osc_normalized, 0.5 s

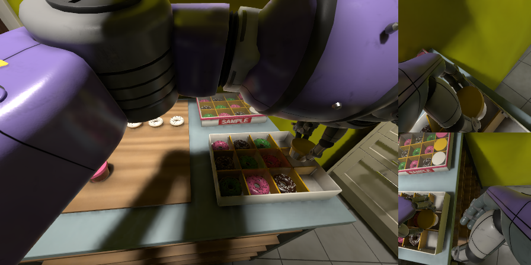R 411 -440 181, -41 68 -61, 81 -3 -59, 39, tips 15 20 124, 21 74 125, 4 74 125, -12 75 122. L 434 -288 81, 0 0 -100, -93 36 0, 54, tips 16 -12 125, 24 -81 126, 7 -81 125, -10 -42 57. Base. Camera 221 -6 320, 76 -5 -65, -7 -100 0

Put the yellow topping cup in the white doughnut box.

[0.000, 0.000, 0.000, 0.000, 0.000, 0.000, 0.18, 0.000, 0.000, 0.000, 0.000, 0.000, 0.000, 0.000, 0.000, 0.000, 0.000, 0.000, 0.000, -0.006, 0.000, -0.058, 0.000, 0.000, 0.000, 0.18, 0.000, 0.000, 0.000, 0.000, 0.000, 0.000, 0.000, 0.000, 0.000, 0.000, 0.000, 0.000, 0.000, 0.000, 0.000]
